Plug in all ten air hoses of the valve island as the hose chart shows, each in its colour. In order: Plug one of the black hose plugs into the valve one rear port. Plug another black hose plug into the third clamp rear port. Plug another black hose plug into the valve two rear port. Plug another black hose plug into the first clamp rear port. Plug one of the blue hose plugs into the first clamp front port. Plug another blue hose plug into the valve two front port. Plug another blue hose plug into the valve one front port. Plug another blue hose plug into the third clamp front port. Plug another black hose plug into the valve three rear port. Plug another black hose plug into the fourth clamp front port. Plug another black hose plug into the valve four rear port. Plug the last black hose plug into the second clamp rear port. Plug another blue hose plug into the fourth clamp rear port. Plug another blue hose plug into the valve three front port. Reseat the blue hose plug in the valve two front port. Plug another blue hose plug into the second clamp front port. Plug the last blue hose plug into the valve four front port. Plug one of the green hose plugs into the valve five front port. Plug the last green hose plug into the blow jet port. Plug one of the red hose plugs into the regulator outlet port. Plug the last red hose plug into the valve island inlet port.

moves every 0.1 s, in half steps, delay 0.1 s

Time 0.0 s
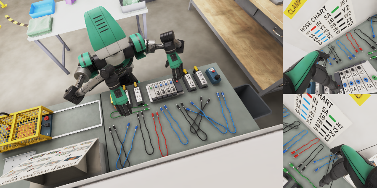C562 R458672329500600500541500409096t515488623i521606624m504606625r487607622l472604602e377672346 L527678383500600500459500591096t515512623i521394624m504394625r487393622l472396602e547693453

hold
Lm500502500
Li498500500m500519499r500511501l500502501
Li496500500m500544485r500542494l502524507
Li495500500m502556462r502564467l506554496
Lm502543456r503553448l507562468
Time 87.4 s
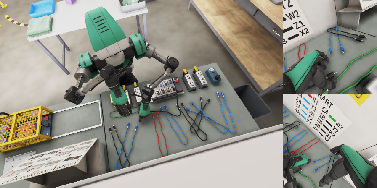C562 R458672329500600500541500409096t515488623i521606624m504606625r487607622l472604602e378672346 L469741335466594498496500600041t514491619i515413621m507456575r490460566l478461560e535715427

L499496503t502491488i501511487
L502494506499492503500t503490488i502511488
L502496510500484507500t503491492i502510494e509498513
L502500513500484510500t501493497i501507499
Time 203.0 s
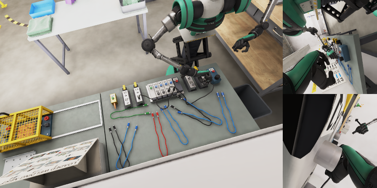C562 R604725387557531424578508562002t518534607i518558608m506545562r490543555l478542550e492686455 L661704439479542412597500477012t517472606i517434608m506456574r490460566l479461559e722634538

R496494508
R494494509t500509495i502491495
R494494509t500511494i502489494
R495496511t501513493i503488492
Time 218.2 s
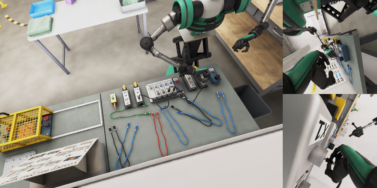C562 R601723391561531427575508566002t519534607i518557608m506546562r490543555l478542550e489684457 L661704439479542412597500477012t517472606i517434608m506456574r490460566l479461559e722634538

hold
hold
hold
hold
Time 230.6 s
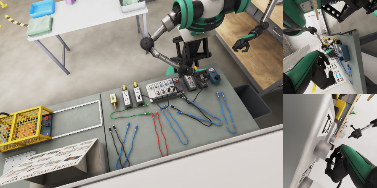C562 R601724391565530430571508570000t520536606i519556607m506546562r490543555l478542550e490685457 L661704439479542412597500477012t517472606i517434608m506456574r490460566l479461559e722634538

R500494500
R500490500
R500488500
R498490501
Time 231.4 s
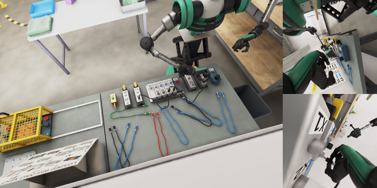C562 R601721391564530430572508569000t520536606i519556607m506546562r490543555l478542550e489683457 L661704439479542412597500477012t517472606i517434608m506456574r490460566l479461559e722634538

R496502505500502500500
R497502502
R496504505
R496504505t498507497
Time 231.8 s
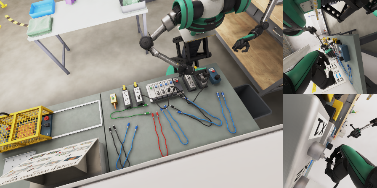C562 R600722392564530429573508568000t520536606i519556607m506546562r490543555l478542550e488683458 L661704439479542412597500477012t517472606i517434608m506456574r490460566l479461559e722634538

R496504505501502502500
R497504502t500508495i502492496
R497504502t501510494i502490494
Rt501512493i502489493
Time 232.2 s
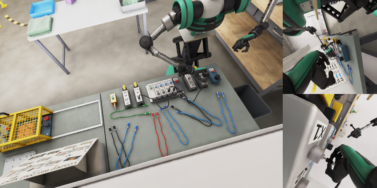C562 R600722393563530428573508568000t518536606i519556607m506546562r490543555l478542550e488682458 L662704439479542412597500477012t517472606i517434608m506456574r490460566l479461559e722634538

R497506502500502500500t501513493i502487492
R497506502t501514492i502486491
Rt502514492i500485491
hold
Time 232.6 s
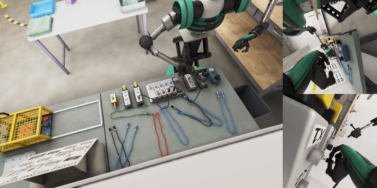C562 R599722393562530428574508567000t517537605i521556607m506546562r490543555l478542550e487682459 L662704439479542412597500477012t517472606i517434608m506456574r490460566l479461559e722634538

hold
hold
hold
hold
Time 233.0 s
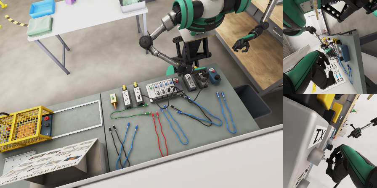C562 R599722393562530428574508567000t517537605i519556607m506546562r490543555l478542550e487682459 L661704439479542412597500477012t517472606i517434608m506456574r490460566l479461559e722634538

hold
R497504499502500499500
R498502501504500495500
R498502501505500494500
R500502500505500494500
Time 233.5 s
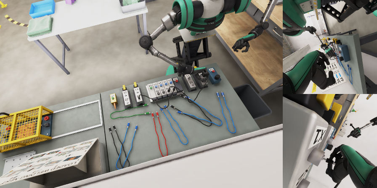C562 R599722393563530428574505567000t517537605i519556607m506546562r490543555l478542550e488683460 L661704439479542412597500477012t517472606i517434608m506456574r490460566l479461559e722634538

R500502500505500494500
R500502500504500495500
R499502503502500496500t504515492
hold
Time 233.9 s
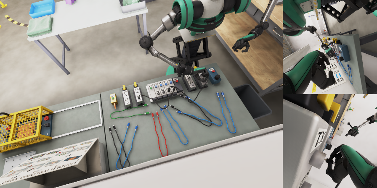C562 R599722393564530429574501567000t517537605i519556607m506546562r490543555l478542550e488685460 L661704439479542412597500477012t517472606i517434608m506456574r490460566l479461559e722634538

R501502502502500499500
hold
R500502500
hold
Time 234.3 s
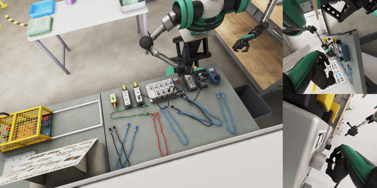C562 R599722393564530430574499567000t517537605i519556607m506546562r490543555l478542550e488685460 L661704439479542412597500477012t517472606i517434608m506456574r490460566l479461559e722634538

hold
R500502500499500498500
hold
R501502502499500496500
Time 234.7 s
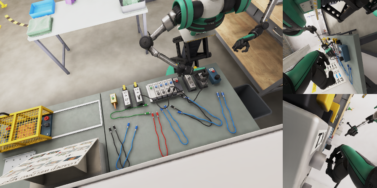C562 R599722393564529429574499567000t517537605i519556607m506546562r490543555l478542550e488685461 L661704439479542412597500477012t517472606i517434608m506456574r490460566l479461559e722634538

R503502501500500493500
hold
R502504499499500496500
R500502500t503513493i502487492
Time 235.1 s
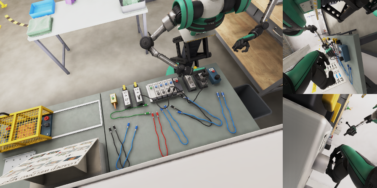C562 R600722393565527430574497567000t518537605i519556607m506546562r490543555l478542550e489688462 L661704439479542412597500477012t517472606i517434608m506456574r490460566l479461559e722634538

Rt503508496i501491495
Rt503509496i501491494
R501502502t503508496i502492495
Rt503510496i502491495
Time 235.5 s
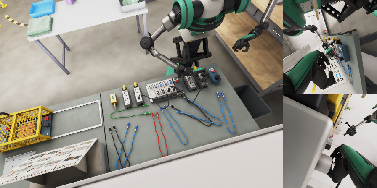C562 R599723393566527429574496567000t518536606i519556607m506546562r490543555l478542550e489688463 L661704439479542412597500477012t517472606i517434608m506456574r490460566l479461559e722634538

Rt503512494i502490494
Rt502513493i501488492
Rt503515492i502487491
Rt503516492i503486491
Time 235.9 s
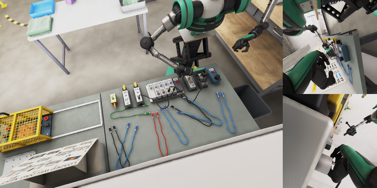C562 R600723393566527429574496567000t518536605i519556607m506546562r490543555l478542550e489688463 L661704439479542412597500477012t517472606i517434608m506456574r490460566l479461559e722634538

hold
hold
R500506500
R500512500
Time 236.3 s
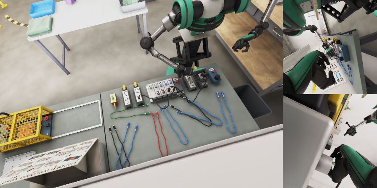C562 R600723393566527429574496567000t518536605i519555607m506546562r490543555l478542550e489688463 L661704439479542412597500477012t517472606i517434608m506456574r490460566l479461559e722634538

R500514500
R501514502
R500516500
R498516501
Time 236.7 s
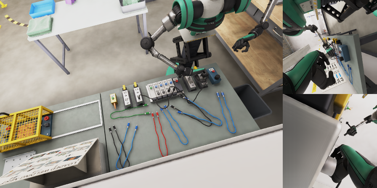C562 R600724393566526429574496567000t517536605i519556607m506546562r490543555l478542550e490689463 L661703439479542412597500477012t517472606i517434608m506456574r490460566l479461559e722634538

R498516501
R500516500
R500516500
R498516501
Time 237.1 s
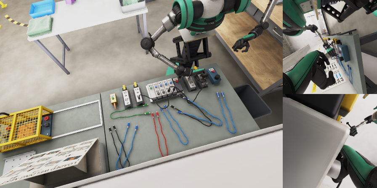C562 R600725393566526429574496567000t517536605i519556607m506546562r490543555l478542550e490690463 L661704439479542412597500477012t517472606i517434608m506456574r490460566l479461559e722634538

hold
hold
R500512500t503515492
R500506500
R500500500
